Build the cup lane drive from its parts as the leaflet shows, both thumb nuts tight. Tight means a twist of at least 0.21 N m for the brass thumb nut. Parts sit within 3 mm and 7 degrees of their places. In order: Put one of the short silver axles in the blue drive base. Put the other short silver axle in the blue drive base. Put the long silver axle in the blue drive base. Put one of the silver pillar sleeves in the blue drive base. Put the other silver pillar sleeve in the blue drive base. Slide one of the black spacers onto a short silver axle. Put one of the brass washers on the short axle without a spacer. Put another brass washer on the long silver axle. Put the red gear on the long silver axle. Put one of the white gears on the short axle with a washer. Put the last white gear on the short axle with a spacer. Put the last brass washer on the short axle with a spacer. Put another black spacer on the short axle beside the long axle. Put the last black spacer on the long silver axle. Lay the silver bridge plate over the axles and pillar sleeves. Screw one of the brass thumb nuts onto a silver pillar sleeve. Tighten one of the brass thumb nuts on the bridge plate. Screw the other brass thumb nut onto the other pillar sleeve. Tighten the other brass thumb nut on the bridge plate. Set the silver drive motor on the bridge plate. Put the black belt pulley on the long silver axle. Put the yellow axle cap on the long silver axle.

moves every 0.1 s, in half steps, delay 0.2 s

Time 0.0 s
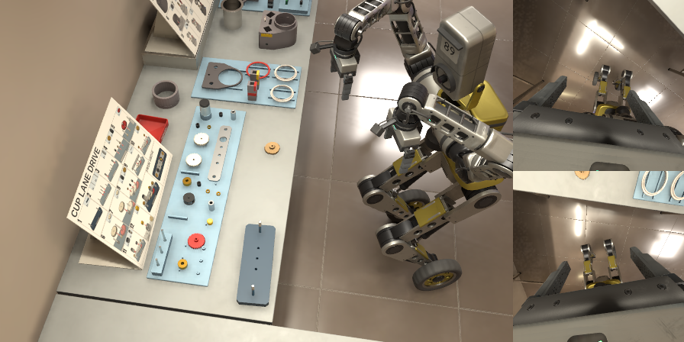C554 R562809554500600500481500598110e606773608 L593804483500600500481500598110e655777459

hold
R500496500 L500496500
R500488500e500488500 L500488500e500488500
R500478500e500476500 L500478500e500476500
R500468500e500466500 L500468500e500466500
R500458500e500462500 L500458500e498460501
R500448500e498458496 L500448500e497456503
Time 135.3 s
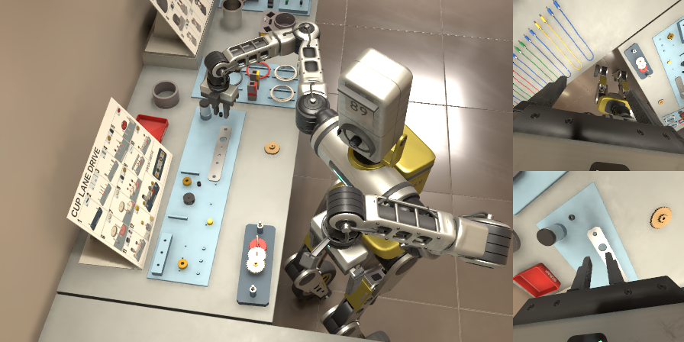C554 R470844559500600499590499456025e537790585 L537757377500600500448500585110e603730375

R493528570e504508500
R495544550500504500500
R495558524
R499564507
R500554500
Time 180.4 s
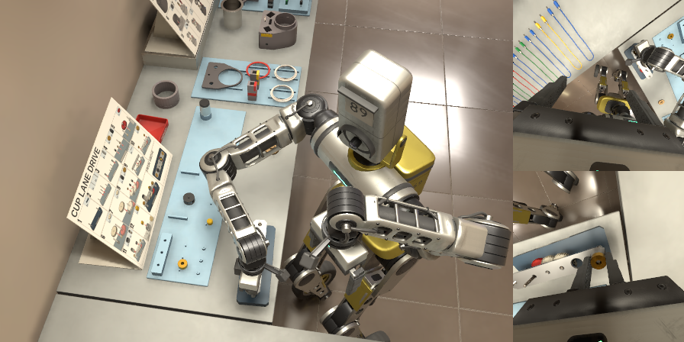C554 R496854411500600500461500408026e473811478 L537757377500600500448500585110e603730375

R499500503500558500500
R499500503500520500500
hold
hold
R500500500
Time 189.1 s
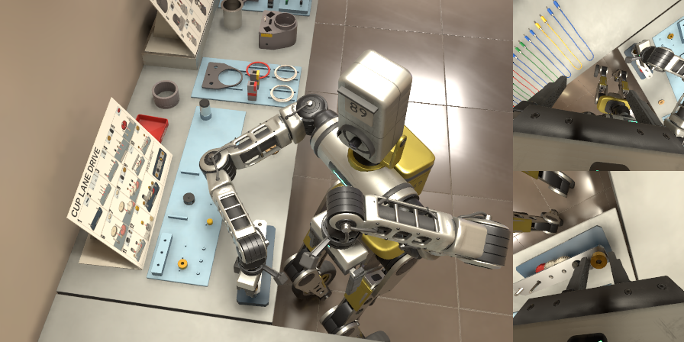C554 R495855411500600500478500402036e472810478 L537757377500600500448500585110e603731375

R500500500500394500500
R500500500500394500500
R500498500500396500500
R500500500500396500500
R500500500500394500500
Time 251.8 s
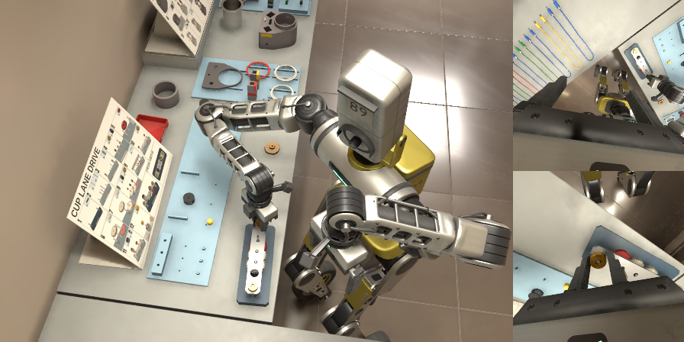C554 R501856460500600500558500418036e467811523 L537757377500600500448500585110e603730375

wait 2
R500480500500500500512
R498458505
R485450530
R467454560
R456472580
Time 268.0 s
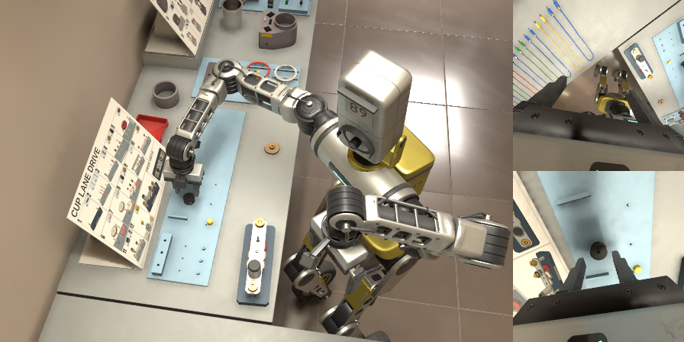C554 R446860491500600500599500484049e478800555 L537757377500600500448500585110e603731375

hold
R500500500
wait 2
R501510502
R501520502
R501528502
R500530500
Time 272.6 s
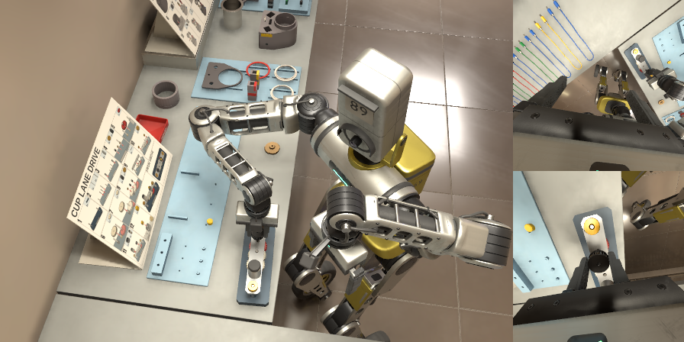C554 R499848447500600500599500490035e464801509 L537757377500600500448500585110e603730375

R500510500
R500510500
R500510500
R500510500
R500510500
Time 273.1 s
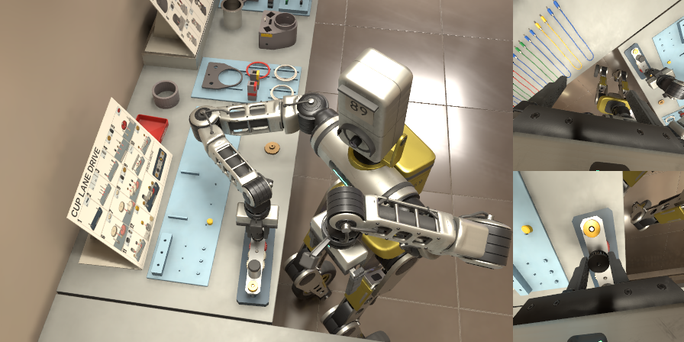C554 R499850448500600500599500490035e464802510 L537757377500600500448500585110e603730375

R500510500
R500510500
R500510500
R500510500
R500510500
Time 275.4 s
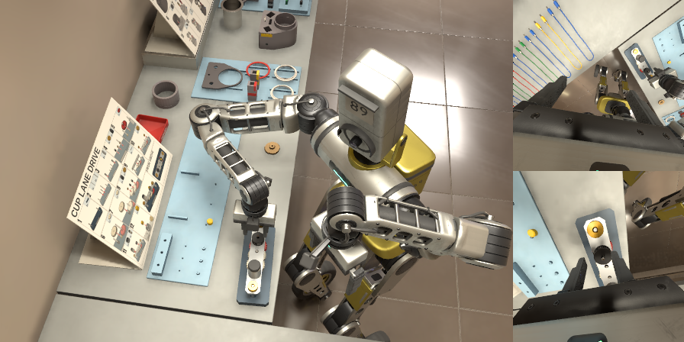C554 R496847449500600500598500482045e464802512 L537757377500600500448500585110e603730375

R415496551500560500500
R415502551502560499500
R420514547503558501500
R429526543501552502500
R445538534500540500500
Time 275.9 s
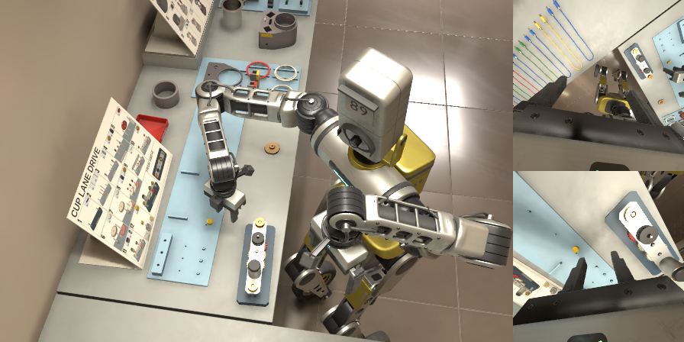C554 R475845462501600500575499434045e467798532 L537757377500600500448500585110e603730375

R462548523500528500500
R476556515501518502500
R484556509501510502500
R493546505500504500500
R498532501500502500500
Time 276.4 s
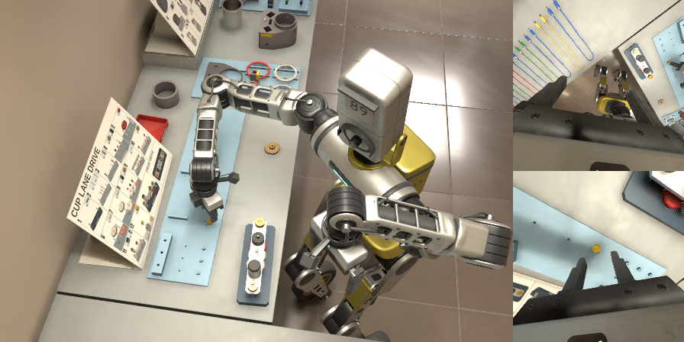C554 R463857470500600500552500415045e470802541 L537757377500600500448500585110e603730375

R500516500
hold
hold
R500500500
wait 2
R501508502498500501486
R501516502
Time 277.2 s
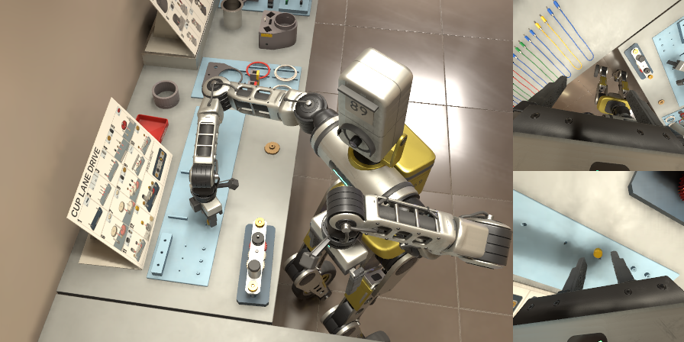C554 R463863470500600500551500414045e471804541 L537757377500600500448500585110e603730375

R501522502e499502498
R502524499e498502496
R500518500
R500514500
hold
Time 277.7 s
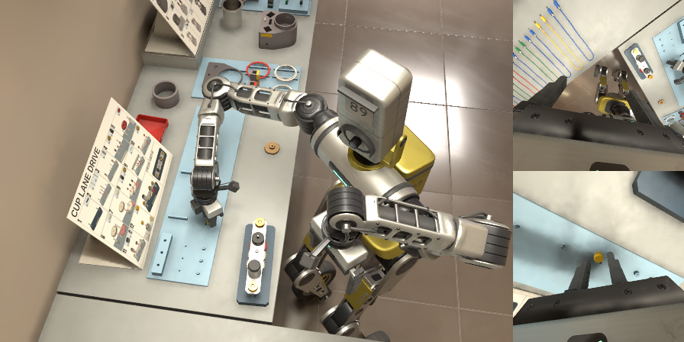C554 R463868470500600500551500414031e471805542 L537757377500600500448500585110e603730375

R500502500
hold
hold
R500500500500500500469
hold
hold
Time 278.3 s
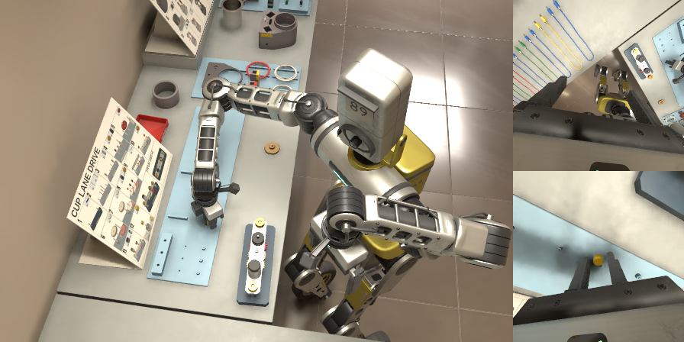C554 R463869470500600500551500414031e471806542 L537757377500600500448500585110e603730375

hold
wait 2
R500480500
R500458500
R506430498500496500500
R514412492502490499500
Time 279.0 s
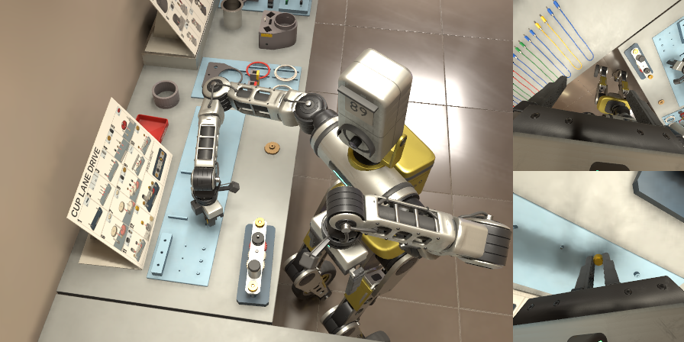C554 R463866470500600500551500414017e471805542 L537757377500600500448500585110e603730375

R531412480502480499500
R549426468500468500500
R569452458500454500500
R580476448502446499500e476490439
R586490446502444499500
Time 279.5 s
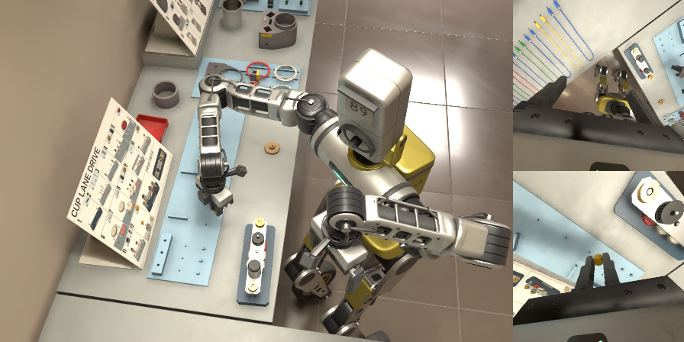C554 R474844463500600500571500430017e467799535 L537757377500600500448500585110e603730375

R586498446499442498500
R581506450499446498500
R569512458499454498500
R546518470499470498500
R523520483498484501500
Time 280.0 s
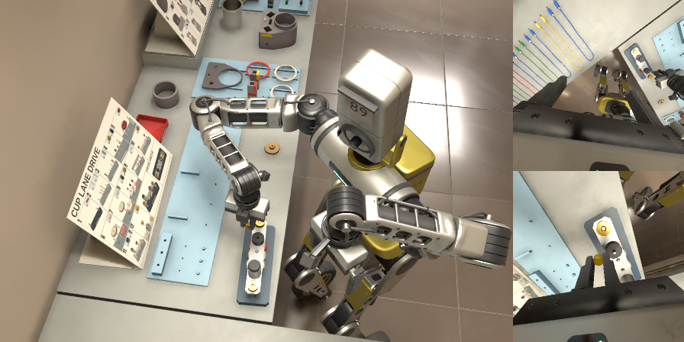C554 R494844451500600500596500470017e464799517 L537757377500600500448500585110e603730375

R510512493
hold
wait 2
R498502501
R498506501502500499500
R500508500
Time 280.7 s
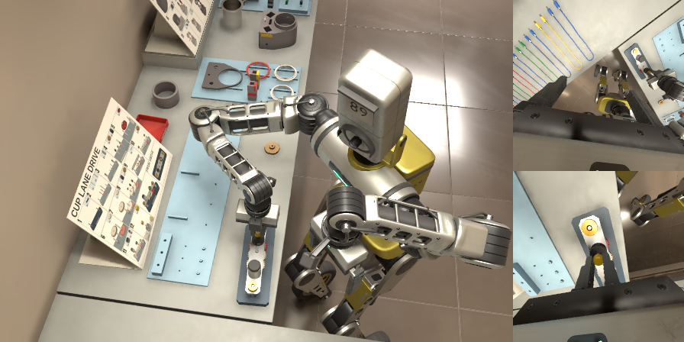C554 R499847447500600500598500481017e463801510 L537757377500600500448500585110e603730375

R500508500
R500508500
R500510500
R500510500
R500510500
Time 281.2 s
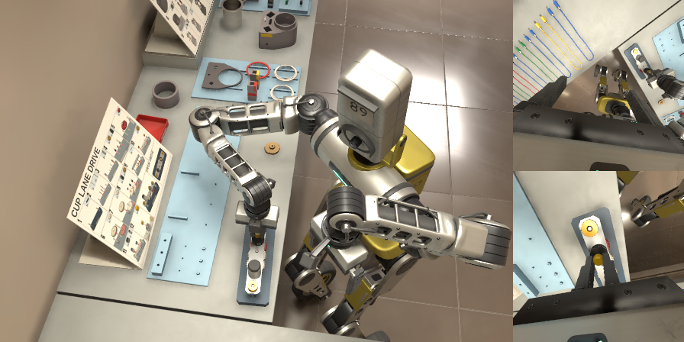C554 R499849447500600500598500481017e464802509 L537757377500600500448500585110e603730375

R500508500
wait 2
R500504500
R500508500
R500512500
R500516500
R499516503
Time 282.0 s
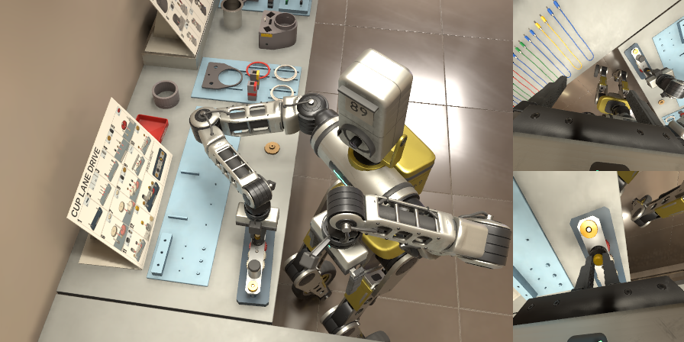C554 R499851447500600500598500481017e464803510 L537757377500600500448500585110e603730375

R500516504
R500516504502500499500
hold
hold
R498506505
R500498504
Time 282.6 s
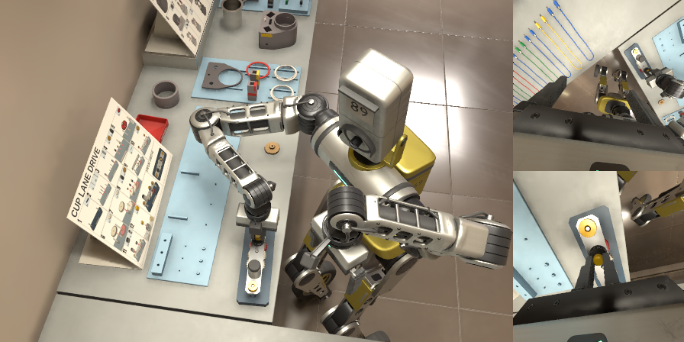C554 R499851447500600499598500481016e464803510 L537757377500600500448500585110e603730375

R500496504
hold
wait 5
R500498504
R500502504
hold
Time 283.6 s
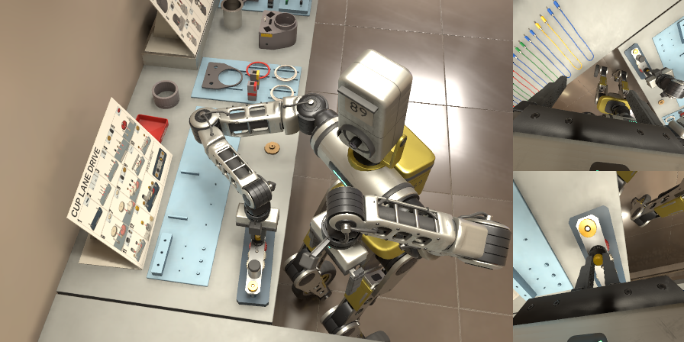C554 R499851447500600500598500481016e464803510 L537757377500600500448500585110e603730375

hold
R500500500500500500500
hold
hold
hold
R500500500500500500510
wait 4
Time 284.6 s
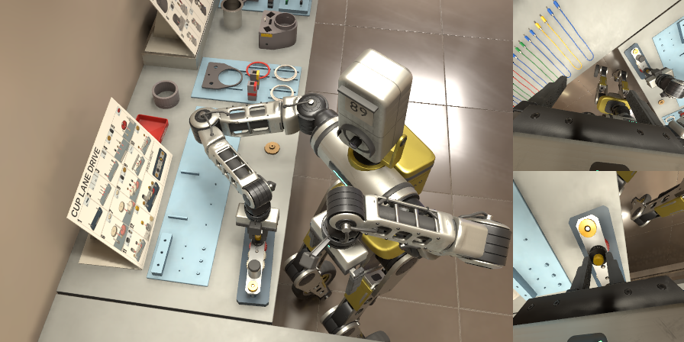C554 R499851447500600500598500481026e464803509 L537757377500600500448500585110e603730375

hold
R499484503
R498462505502500499500
R500436504
R498418505
R488416523e499432522 Le500500500
R477424543e503434549
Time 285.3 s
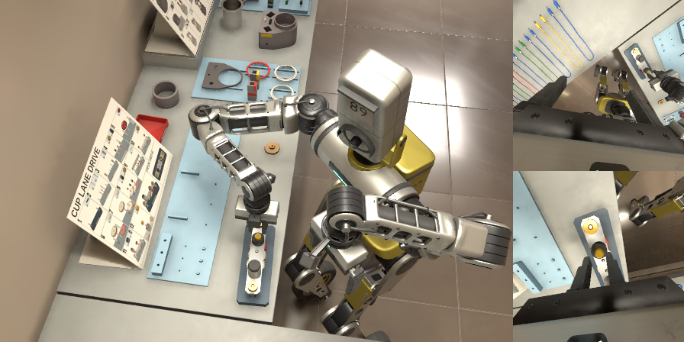C554 R499841448500600500598500481026e463799509 L537757377500600500448500585110e603730375

R468440562e508462575
R462458573e514486588
R462468573e521480595
R467474566e526476582
R477482547
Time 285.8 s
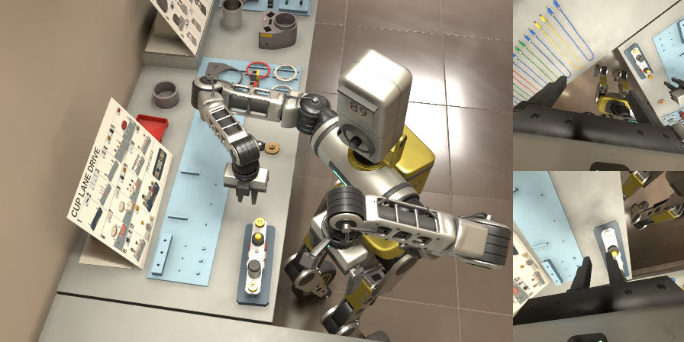C554 R490823464501600500598499481026e466785530 L537757377500600500448500585110e603730375

R484488529
R492494512
R497500503
hold
hold
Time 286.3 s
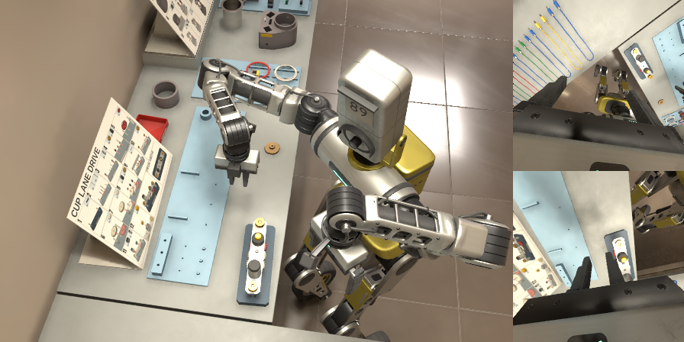C554 R486820472501600500598499481026e469784539 L537757377500600500448500585110e603730375

R500500500
hold
hold
hold
hold
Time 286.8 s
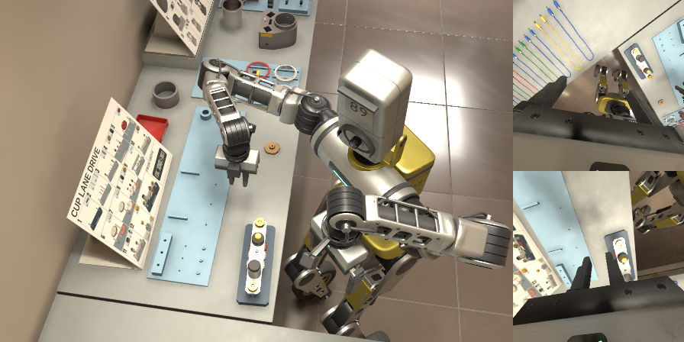C554 R486820472501600500598499481026e469784539 L537757377500600500448500585110e603730375

hold
hold
hold
hold
hold
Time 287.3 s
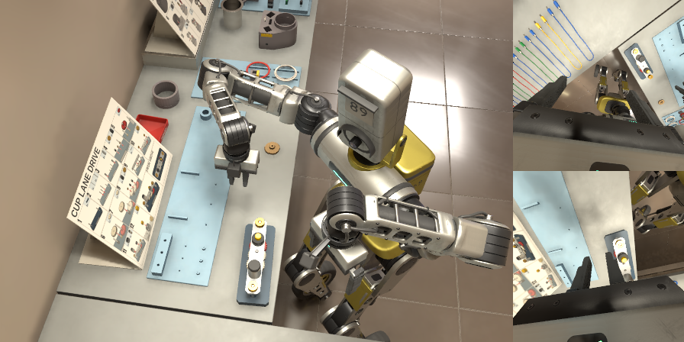C554 R486820472501600500598500481026e469784539 L537757377500600500448500585110e603730375

done
